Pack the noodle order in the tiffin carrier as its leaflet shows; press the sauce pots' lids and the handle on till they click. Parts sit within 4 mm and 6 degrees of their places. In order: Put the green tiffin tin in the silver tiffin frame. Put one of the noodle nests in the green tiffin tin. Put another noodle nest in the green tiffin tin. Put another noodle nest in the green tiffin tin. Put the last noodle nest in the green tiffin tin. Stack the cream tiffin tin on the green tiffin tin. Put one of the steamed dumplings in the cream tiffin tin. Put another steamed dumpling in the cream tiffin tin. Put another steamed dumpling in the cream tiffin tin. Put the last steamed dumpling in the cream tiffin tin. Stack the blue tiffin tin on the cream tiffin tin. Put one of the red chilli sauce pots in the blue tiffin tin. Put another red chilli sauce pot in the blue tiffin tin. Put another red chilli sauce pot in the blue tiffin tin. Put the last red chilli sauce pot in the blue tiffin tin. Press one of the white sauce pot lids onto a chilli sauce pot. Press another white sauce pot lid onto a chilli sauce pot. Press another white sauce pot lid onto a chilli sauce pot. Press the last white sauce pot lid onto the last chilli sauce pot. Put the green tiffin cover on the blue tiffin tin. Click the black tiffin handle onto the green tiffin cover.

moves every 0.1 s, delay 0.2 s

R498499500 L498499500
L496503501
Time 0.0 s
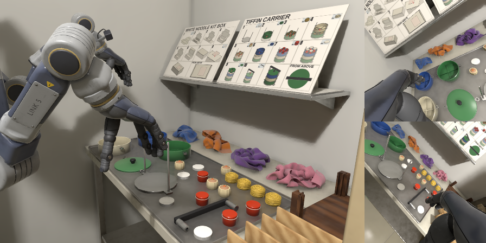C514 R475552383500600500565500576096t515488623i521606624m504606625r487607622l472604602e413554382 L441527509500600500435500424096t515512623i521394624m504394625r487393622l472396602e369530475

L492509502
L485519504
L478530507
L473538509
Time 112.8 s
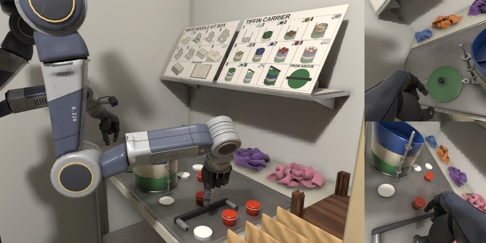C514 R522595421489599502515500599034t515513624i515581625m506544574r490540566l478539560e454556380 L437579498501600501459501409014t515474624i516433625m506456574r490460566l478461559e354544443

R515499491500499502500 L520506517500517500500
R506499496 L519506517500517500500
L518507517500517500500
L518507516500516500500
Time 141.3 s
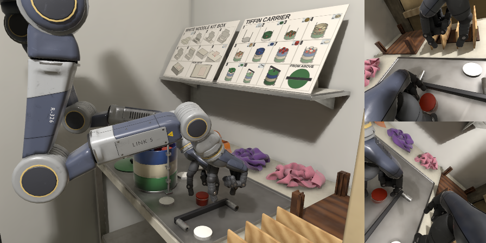C514 R529586409500600500584500555029t515517624i515577626m506544574r490540566l479539559e436555373 L518603440492597475404500529034t515487625i515419625m506457574r490460566l479461559e420549465

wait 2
Lt500495500i500504500
L498500500t500494500i500505500
Li500505500
L499500500t500496500i500505500
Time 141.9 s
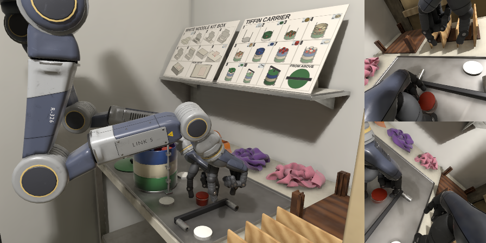C514 R529586409500600500584500555029t515517624i515577626m506544574r490540566l479539559e436555373 L518604440492597475404500529033t515486625i515420625m506457574r490460566l479461559e420549465

Lt500496500i500505500
Lt500496500i500505500
Lt500495500i500506500
Lt500497499i501503499
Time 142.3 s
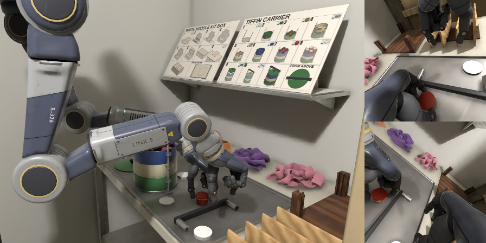C514 R529586409500600500584500555029t515517624i515577626m506544574r490540566l479539559e436555373 L518605440492597475404500529023t515480625i515427626m507457574r490460566l479461559e420549465

Lt500492498i501508498m500500499r500500498l500500499
L499499500t501486497i502513497m500500497r500500497l500500497
L498494501t501485497i502514497r500500497
L497486504i502514497m500500497r500500497l501499497
L495475510500499500500m500500497r500500497
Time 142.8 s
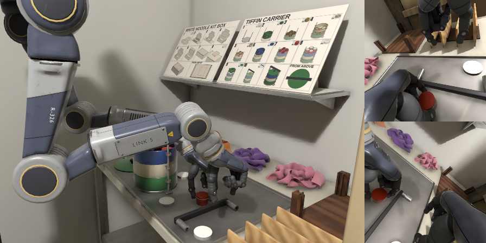C514 R529586409500600500584500555029t515517624i515577626m506544574r490540566l479539559e436555373 L518605440492597475404500529020t515478624i515429625m507457572r490460564l479461558e420549465

L492465516i501514497m500500497r500500497l501499498
L489460522500499500500m500500497r500500497l500500498
L487457526500499500500
L487456528500499500500m500500497r500499497l500500498
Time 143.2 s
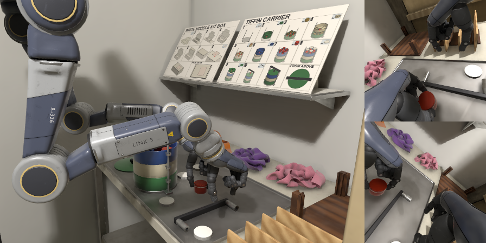C514 R529586409500600500584500555029t515517624i515577626m506544574r490540566l479539559e436555373 L516594444493597475404500528020t515478624i516429625m507457568r490460561l479460555e418550466

L487457528500498501500
L487457527
L486458526500499500500m500499498r500499499l500499499
L480467521500499500500
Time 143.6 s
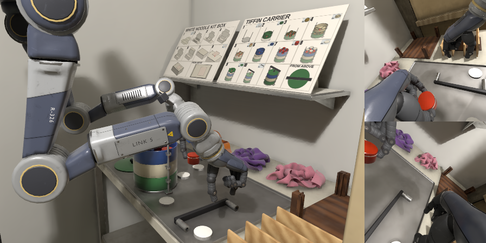C514 R529586409500600500584500555029t515517624i515577626m506544574r490540566l479539559e436555373 L510573457494597475403500525020t515478624i515429625m507457565r490459557l479460552e417550469

L472478515500499501500
L463493506500499501500t502486497m500499499r499499499l500499499
L455506498500498500500
L452512494
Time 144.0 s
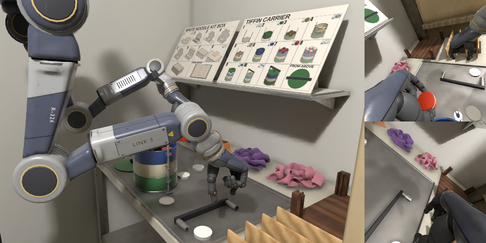C514 R529586410500600500584500555029t515517624i515577626m506544574r490540566l479539559e436555373 L502561465494597475403500523020t515478624i515429625m507456563r490458557l478459551e416551470

L455511494500499501500
L467509496
L480506498
L491503499t500488498i501512498r500499500
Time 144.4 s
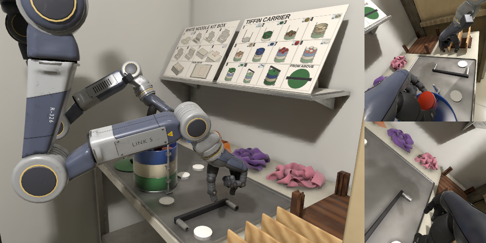C514 R528586409500600500584500555029t515517624i515577626m506544574r490540566l479539559e436555373 L482565463495597475402500520021t516478624i515429625m507455563r490458556l478458551e397556466

R500500500 Lt500493499i501507499
Lt500494499i501506499m500500501l501501501
Lm500501502r500500501
hold
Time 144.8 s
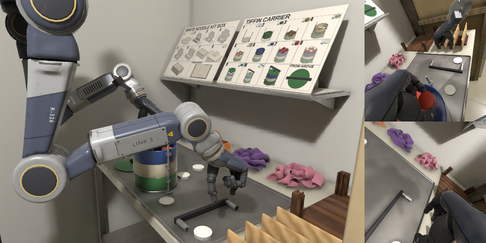C514 R529587410500600500584500555029t515517624i515577626m506544574r490540566l479539559e437555373 L477567463495597475402500520021t516478624i515429625m507455563r490457556l478458551e391556465

Lr500501501l500500501
hold
hold
L499500499
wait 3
L499506500
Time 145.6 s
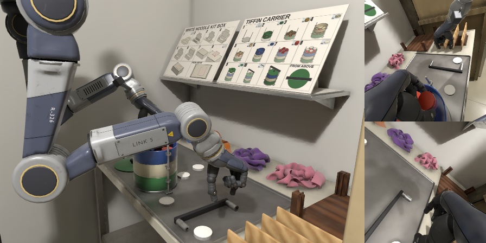C514 R529587410500600500584500555029t515517624i515577626m506544574r490540566l479539559e437555373 L477567462494597475402499521021t516478624i515428625m507456564r490458557l478459552e391556465

L499513499
L499520499499499499500
L500524499
L499520499
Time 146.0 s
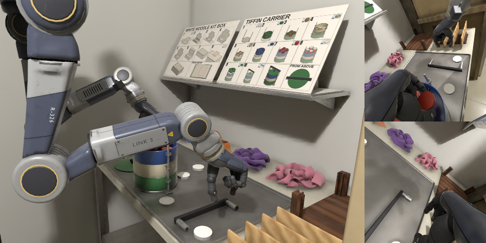C514 R529587410500600500584500555029t515517624i515577626m506544574r490540566l479539559e437555373 L477572462495597474402500520021t516478624i515428625m507456564r490458557l478459552e388556464

L499512499
L499505500m500500501
hold
hold
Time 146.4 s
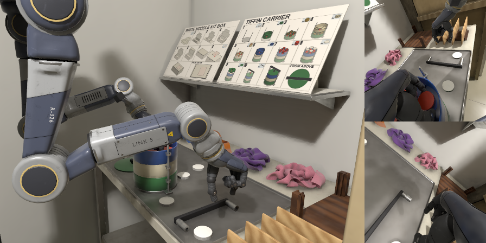C514 R529586410500600500584500555029t515517624i515577626m506544574r490540566l479539559e437555373 L477579462495596474402500520021t516478624i515428625m507456564r490458557l478459552e386556463

Lt500495499i500505499
Lt500498500i500502500
L499500499t500501500i500499500
Lt500502500i500498500
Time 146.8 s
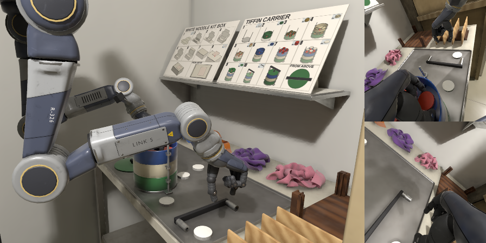C514 R529587410500600500584500555029t515517624i515577626m506544574r490540566l479539559e437555373 L477579462495596474402500520021t516479624i515428625m507456565r490458557l478459552e385556463

Lt500503500i500497500
Lt500504500i500496500
Lm500500502r500500502l500500502
Lm500501505r500501504
Lm500500506r500501503l501502503
Lm500500506r500500502l501501503
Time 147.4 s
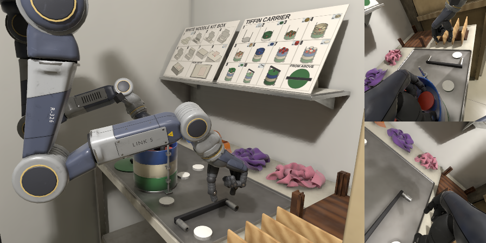C514 R529587410500600500584500555029t515517624i515577626m506544574r490540566l479539559e437555373 L477579462495596474402500520028t516483625i515423626m507456566r490458558l478459553e385556463

Lr500500502l500500503
Lt499500500r500500502l500500503
L499499500r500500502
L499493500m500500501r500500502
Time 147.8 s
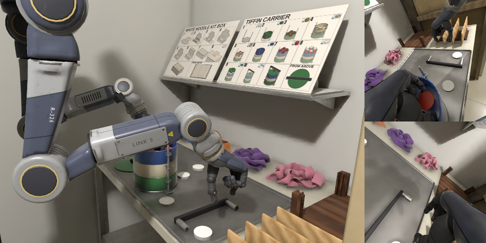C514 R529587410500600500584500555029t515517624i515577626m506544574r490540566l479539559e437555373 L477579462495596474402500520029t516484625i515423626m507456573r490459562l478460556e385556463

L500486501r500500502
L504476504501501500500l501501501
L509469508501503500500r500501501
L517468516501505500500r500501501
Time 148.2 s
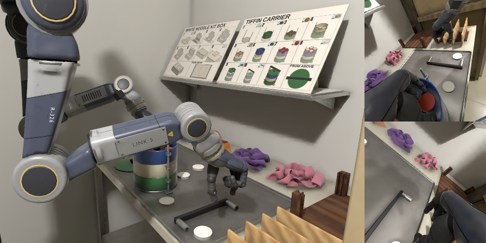C514 R529586410500600500584500555029t515517624i515577626m506544574r490540566l479539559e437555373 L478576462495597474402500520029t515484625i515423626m507456574r490459564l478460559e387556463

L525472523502507499500
L530482528502508499500
L532493529502509499500
L531506529502509499500e535487514
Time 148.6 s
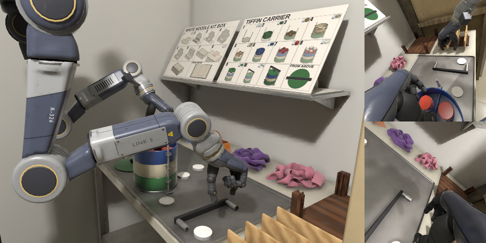C514 R529587409500600500584500555029t515517624i515577626m506544574r490540566l479539559e437555373 L485563469494597477404501527029t515484625i515423626m507456574r490460566l479461559e403555468

L529519528503508499500
L523530521503508498500
L515538514503509498500
L507545507503509498500
